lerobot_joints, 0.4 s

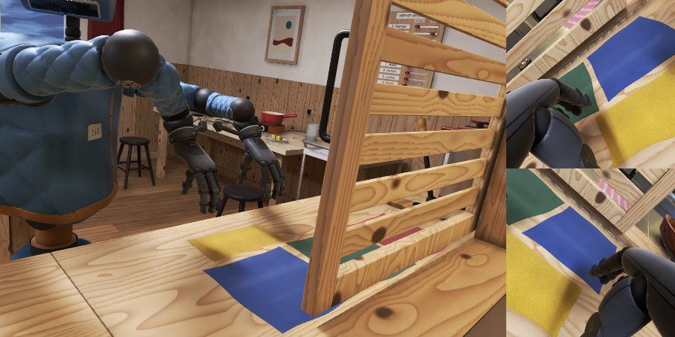R joints 111 29 -115 126 67 -95 140, 444 -162 117, 0 0 -100, 74 -67 -1, 96, tips 17 -13 122, 29 103 124, 6 107 124, -18 107 121. L joints 84 19 -81 87 62 -61 29, 574 -18 116, 0 0 -100, -74 67 0, 96, tips 17 13 122, 29 -106 124, 6 -107 125, -18 -107 121. Torso joints 369. Camera 575 -1047 439, -1 97 -25, 99 5 12
{"right_j1.pos": 111.2, "right_j2.pos": 28.6, "right_j3.pos": -115.2, "right_j4.pos": 125.6, "right_j5.pos": 67.2, "right_j6.pos": -95.4, "right_j7.pos": 139.5, "right_grip.pos": 100, "right_thumb_x.pos": 17.0, "right_thumb_y.pos": -12.6, "right_thumb_z.pos": 122.0, "right_index_x.pos": 28.8, "right_index_y.pos": 103.3, "right_index_z.pos": 124.4, "right_middle_x.pos": 5.6, "right_middle_y.pos": 107.1, "right_middle_z.pos": 124.5, "right_ring_x.pos": -18.0, "right_ring_y.pos": 106.7, "right_ring_z.pos": 120.7, "left_j1.pos": 83.6, "left_j2.pos": 18.7, "left_j3.pos": -81.4, "left_j4.pos": 86.9, "left_j5.pos": 62.2, "left_j6.pos": -61.1, "left_j7.pos": 28.7, "left_grip.pos": 100, "left_thumb_x.pos": 16.6, "left_thumb_y.pos": 12.9, "left_thumb_z.pos": 121.8, "left_index_x.pos": 29.0, "left_index_y.pos": -105.8, "left_index_z.pos": 123.5, "left_middle_x.pos": 5.6, "left_middle_y.pos": -107.1, "left_middle_z.pos": 124.6, "left_ring_x.pos": -18.0, "left_ring_y.pos": -106.6, "left_ring_z.pos": 121.0, "t1.pos": 369.2}

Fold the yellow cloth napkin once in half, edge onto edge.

{"done": true}
